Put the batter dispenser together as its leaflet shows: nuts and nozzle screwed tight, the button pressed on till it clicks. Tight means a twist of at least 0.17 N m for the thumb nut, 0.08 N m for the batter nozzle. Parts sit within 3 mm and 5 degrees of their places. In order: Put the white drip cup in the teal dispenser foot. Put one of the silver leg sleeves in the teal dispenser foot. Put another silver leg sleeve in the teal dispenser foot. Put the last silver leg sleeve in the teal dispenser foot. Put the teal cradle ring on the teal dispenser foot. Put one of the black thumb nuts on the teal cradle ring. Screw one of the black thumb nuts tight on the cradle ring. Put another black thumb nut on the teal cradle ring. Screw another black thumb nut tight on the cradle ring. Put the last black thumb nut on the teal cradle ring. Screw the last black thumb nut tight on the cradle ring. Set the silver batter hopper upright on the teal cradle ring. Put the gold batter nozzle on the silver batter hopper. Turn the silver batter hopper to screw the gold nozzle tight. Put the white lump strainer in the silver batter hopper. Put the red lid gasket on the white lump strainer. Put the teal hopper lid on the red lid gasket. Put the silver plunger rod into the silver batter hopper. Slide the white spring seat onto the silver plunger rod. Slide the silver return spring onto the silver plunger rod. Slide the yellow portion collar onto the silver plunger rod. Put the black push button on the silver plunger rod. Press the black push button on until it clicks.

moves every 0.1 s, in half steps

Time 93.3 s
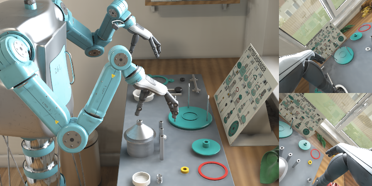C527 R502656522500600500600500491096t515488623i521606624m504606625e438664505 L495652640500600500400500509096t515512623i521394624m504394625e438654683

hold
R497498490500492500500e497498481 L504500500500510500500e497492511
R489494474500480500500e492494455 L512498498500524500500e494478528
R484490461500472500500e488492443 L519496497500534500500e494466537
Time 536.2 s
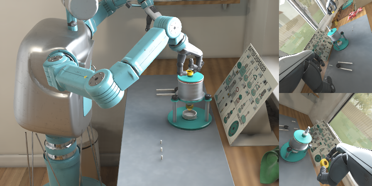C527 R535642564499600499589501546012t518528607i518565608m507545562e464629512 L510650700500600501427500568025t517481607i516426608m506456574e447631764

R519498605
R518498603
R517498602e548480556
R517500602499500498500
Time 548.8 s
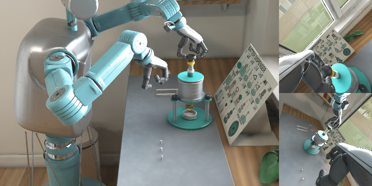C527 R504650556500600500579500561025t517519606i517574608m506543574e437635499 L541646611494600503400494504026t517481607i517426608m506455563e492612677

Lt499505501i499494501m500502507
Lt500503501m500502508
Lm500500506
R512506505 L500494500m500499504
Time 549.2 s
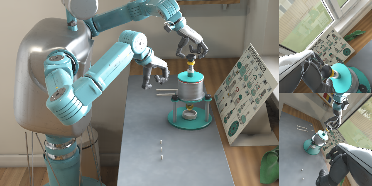C527 R504650556500600500579500561025t517519606i517574608m506543574e437635499 L542646611494600503400494504032t516486608i516421609m506457571e492612677

R535514515500502500500 L500486500m500499503
R559526530500506500500 L501482502
R577534543500508500500 L501482502
R586538548500508500500 L500486500t501494498i501506499
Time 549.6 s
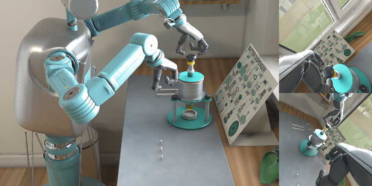C527 R515655561499600500581500558025t517519606i517574608m506543574e448636502 L542643611494600502400494504032t516486608i516421609m506456574e492610677

R589536548499506498500e578506541 Lt501489498i501511499
R579532542499506498500e565504538 L500498500t501489498i501511499
R561524534499506498500e548504531 Lt501489499i501510499
R538516521 Li502512500
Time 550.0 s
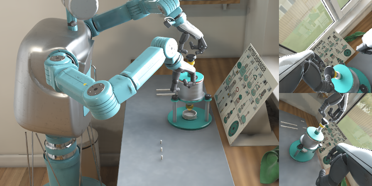C527 R531662570499600500584501554025t517519606i517574608m506543574e462637510 L542642611494600503400494504015t517474606i517432608m506456574e491610676

R518506509 Li501510500
Lt500497500i500505500
R500500500 Lt500494500i500503500
Lt500501500
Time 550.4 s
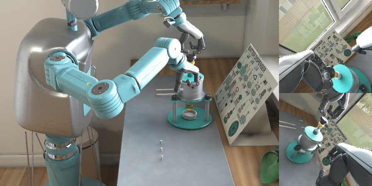C527 R534662571499600500584501554025t517519606i517574608m506543574e464638512 L541642611494600503400494504004t517468606i518441608m506456574e491610676

Lt500501499i501505498m500500499
Lt500499500i500501500m500500501
L500504500t500497500m500500501
L500512500t500496501m500500501
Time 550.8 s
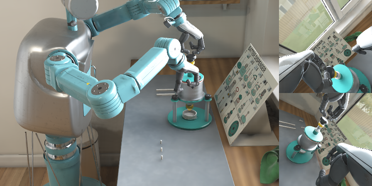C527 R534662571500600500584500554025t517519606i517574608m506543574e464638512 L541642611494600503400494504002t517467606i519443608m506456574e491610677

L501516502t500499499i500501499
L501516502t501497498i501504498m500500497
L500518500t500499500i500498501m499500500
L499522498t500499501i499496503
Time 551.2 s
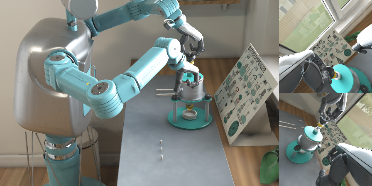C527 R533662571500600500584500554025t517519606i517574608m506543574e463638512 L542644611495600502400495504000t518464605i520447604m506456573e492611678

L499522498i499494504m500500502
L499522498i498494505
Lt500501501i499497504
Lt500499500i499500502m500500497
Li500500502
L499518498m500500497
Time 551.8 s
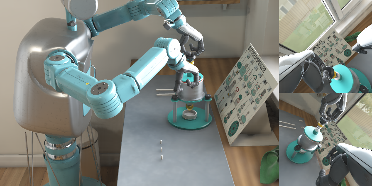C527 R533662571500600500584500554025t517519606i517574608m506543574e464638512 L542644611495600502400495504000t518463604i519446604m506456572e492611678

L499508498m500500497
L499500498m500500497
L499492498m500500497
L497488499t500502501i499497502
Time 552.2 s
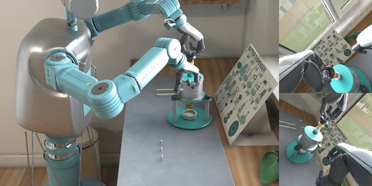C527 R534663571500600500584500554025t517519606i517574608m506543574e464638512 L542644611494600502400494504000t518462605i519446606m506456569e492611677

Lt499510503i498488503m500500502
Lt498520504i497480503m500500505
Lt497521502m500500505
Lt498514501i498486501m500500504
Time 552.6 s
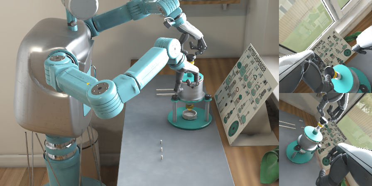C527 R534662571500600500584500554025t517519606i517574608m506543574e464638512 L541643611494600503400494504021t516479609i517428609m506457573e492610677

Lt500507500i499492500
hold
hold
L500504500
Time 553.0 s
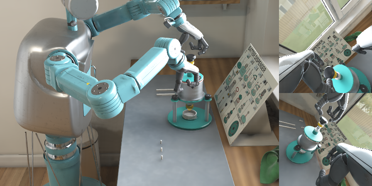C527 R534662571500600500584500554025t517519606i517574608m506543574e464638512 L541643611494600503400494504032t516485609i516421609m506457575e492610677

L500512500
L500518500e504504503
L502518499e502504504
L502514499e501502502
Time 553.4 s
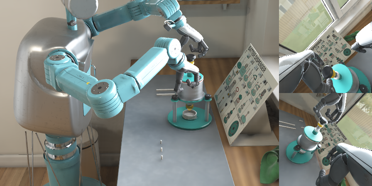C527 R534662571500600500584500554025t517519606i517574608m506543574e463637512 L542646611494600503400494504032t516485609i516420609m506457575e492611677

hold
hold
hold
Lt500495498i501506498
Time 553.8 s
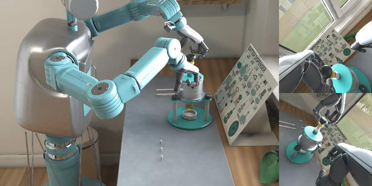C527 R533662571500600500584500554025t517519606i517574608m506543574e464638512 L542646611494600503400494504032t516485609i516420609m506457575e492611677

Lt501489498i501511499
Lt501489498i501511499
Lt501490499i501511500
Lt499501499i500502498m500500499
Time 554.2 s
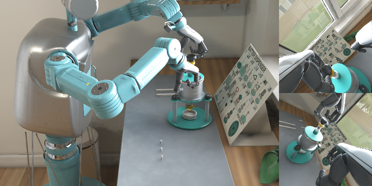C527 R534662571500600500584500554025t517519606i517574608m506543574e464638512 L542646611494600503400494504021t517478607i516429609m506457575e492611677

Lt500498498i501505497m500500497
Lt500494497i501507495
Lt501492498i501507497m500500497
L498494501t501491498i502509497m500500497
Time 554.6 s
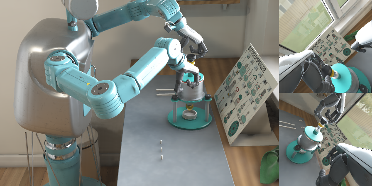C527 R534662571500600500584500554025t517519606i517574608m506543574e464638512 L542647611494600503400494504021t516479606i517429607m506456572e492611677

L498486501m500500497
L500478500m500500497
L500476500i501509497m500500497
L500480500
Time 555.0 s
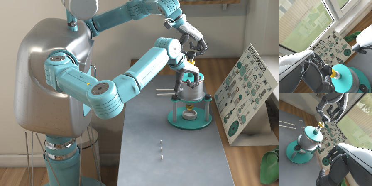C527 R534662571500600500584500554025t517519606i517574608m506543574e464638512 L542643611494600503400494504020t517478607i518430607m506456568e491610677

Lm500500497
hold
Lm500500497
hold
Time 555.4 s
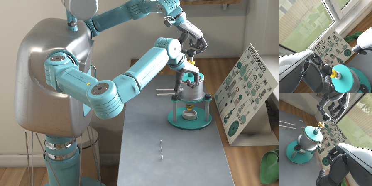C527 R534662571500600500584500554025t517519606i517574608m506543574e464638512 L542642611494600503400494504020t517478607i517430607m506456564e491609676

L501506502
L504518503m500499499
L504526503
L503524501
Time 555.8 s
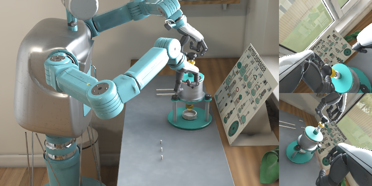C527 R534662571500600500584500554025t517519606i517574608m506543574e464638512 L542645611494600502400494504021t517478606i517430607m506455563e492611677

L502516499
hold
hold
hold
hold
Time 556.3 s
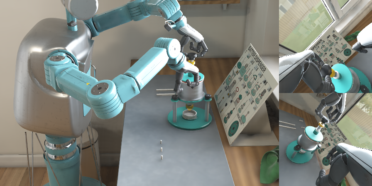C527 R533662571500600500584500554025t517519606i517574608m506543574e464638512 L542646611494600502400494504021t517478606i517430607m506455563e492612678

hold
Lt500496499i500505499
Lt500500499i500501500
Lt500501500i500499500
L500502500t500502500i500499499
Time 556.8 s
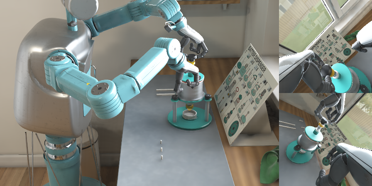C527 R533662571500600500584500554025t517519606i517574608m506543574e464638512 L542647611494600502400494504022t517479606i517428608m506455563e492612678

Lt499503500i500498499
Lt499503500
Lt498507503i499493502m500501504
Lt499505502i499494502m500502507
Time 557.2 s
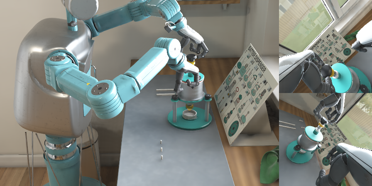C527 R534662571500600500584500554025t517519606i517574608m506543574e464638512 L542647611494600503400494504027t516483607i516425607m506456564e493612678

Lt500503501m500501509
hold
R487496493 L500490500m500499504
R467486481500498500500 L500472500
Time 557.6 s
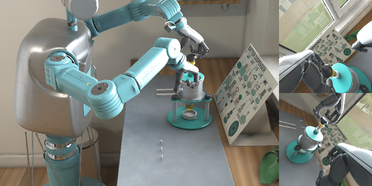C527 R533662571500600500584500554025t517519606i517574608m506543574e463638511 L542646611494600503400494504032t516486608i516421609m506457572e492612678

R443476469500496500500 L494462514500504500500m500500502
R424466459500494500500 L482466543500510500500
R415464454500492500500 L473480573497516499500e507488596
R414462452501492502500 L464496591497520499500e503498622
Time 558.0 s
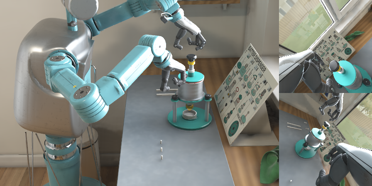C527 R518656563501600500582500557025t517519606i517574608m506543574e450636504 L539640620495600502401494511032t516486608i516421609m506457574e493609688

R421468458501492502500 L461508597499522498500e495508629
R438474467 L462516599500524500500
R460482480499496503500 L464516603498524501500
R482492491 L467514605498524501500
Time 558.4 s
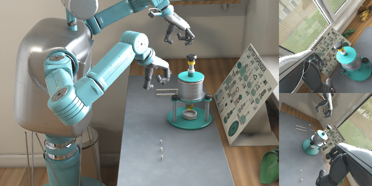C527 R505650556500600500580500561025t517519606i517574608m506543574e438635499 L531642640497600502404497527032t516486608i516421609m506457574e490612715

L465514606500524500500
L463516605500524500500
L462514604500522500500e439534604
L463512605498522501500e429530596
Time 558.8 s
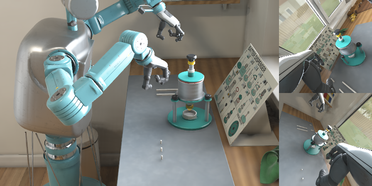C527 R504650555500600500579500561025t517519606i517574608m506543574e437635499 L524645663499600501410498543032t516486608i516421609m506457574e480620738

L464512604498524501500
L464514604500524500500
L465516602500524500500
L465514597500522500500
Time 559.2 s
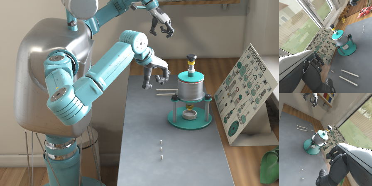C527 R504650555500600500579500561025t517519606i517574608m506543574e437635499 L516648685500600501419499558032t516486608i516421609m506457574e462628756

L469512586500520500500
L473508569500516500500
L482506543500510500500
L492504520
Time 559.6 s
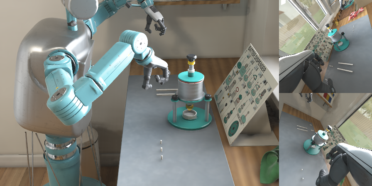C527 R504650556499600500579500561025t517519606i517574608m506543574e437635499 L510650699501600500426500567032t516486608i516421609m506457574e448632763

hold
hold
hold
hold
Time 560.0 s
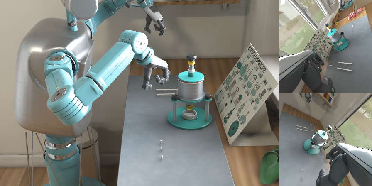C527 R504650555499600500579500561025t517519606i517574608m506543574e438635499 L510650700500600500426500568032t516486608i516421609m506457574e448633763

hold
hold
hold
hold
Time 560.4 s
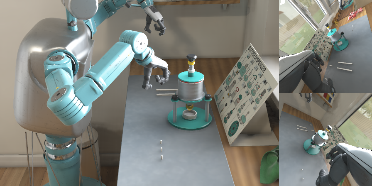C527 R504650555499600500579500561025t517519606i517574608m506543574e438635499 L510650700500600500426500568032t516486608i516421609m506457574e448633763

hold
hold
hold
hold
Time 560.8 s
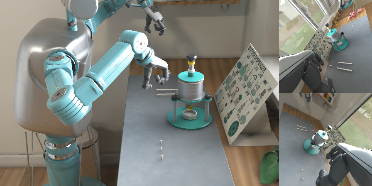C527 R504650555499600500579500561025t517519606i517574608m506543574e438635499 L510650700500600500426500568032t516486608i516421609m506457574e448633763

done
